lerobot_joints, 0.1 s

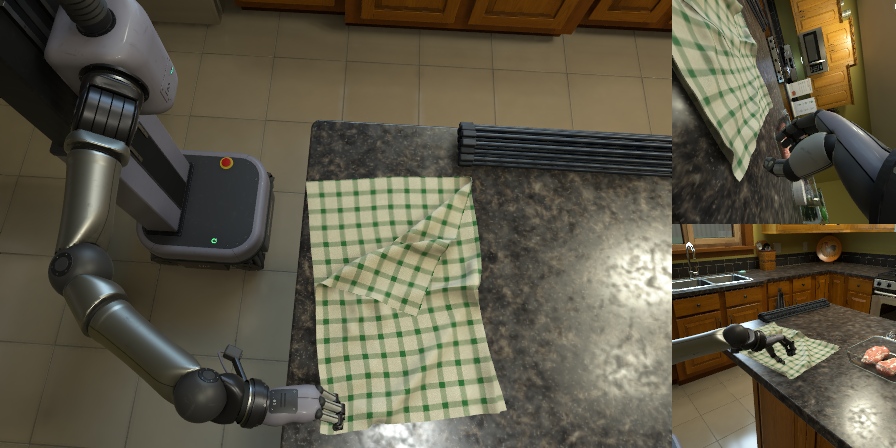R joints 146 88 46 60 -64 -44 -60, 501 -626 987, 45 -31 -84, 89 26 38, 26, tips 13 20 104, 17 58 105, 3 59 105, -11 59 102. Torso joints 661. Camera 519 -581 1767, -2 32 -95, 100 7 0
{"j1.pos": 146.5, "j2.pos": 88.2, "j3.pos": 46.4, "j4.pos": 59.5, "j5.pos": -64.3, "j6.pos": -44.4, "j7.pos": -60.2, "grip.pos": 32, "thumb_x.pos": 12.7, "thumb_y.pos": 20.1, "thumb_z.pos": 104.3, "index_x.pos": 17.3, "index_y.pos": 58.3, "index_z.pos": 105.1, "middle_x.pos": 3.4, "middle_y.pos": 58.6, "middle_z.pos": 104.9, "ring_x.pos": -10.7, "ring_y.pos": 59.2, "ring_z.pos": 102.0, "t1.pos": 660.5}

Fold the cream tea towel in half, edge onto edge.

{"j1.pos": 148.1, "j2.pos": 86.1, "j3.pos": 45.4, "j4.pos": 64.2, "j5.pos": -81.5, "j6.pos": -45.6, "j7.pos": -33.9, "grip.pos": 32, "thumb_x.pos": 12.9, "thumb_y.pos": 19.9, "thumb_z.pos": 104.2, "index_x.pos": 17.3, "index_y.pos": 58.2, "index_z.pos": 105.0, "middle_x.pos": 3.4, "middle_y.pos": 58.2, "middle_z.pos": 104.9, "ring_x.pos": -10.8, "ring_y.pos": 59.6, "ring_z.pos": 102.1, "t1.pos": 660.5}
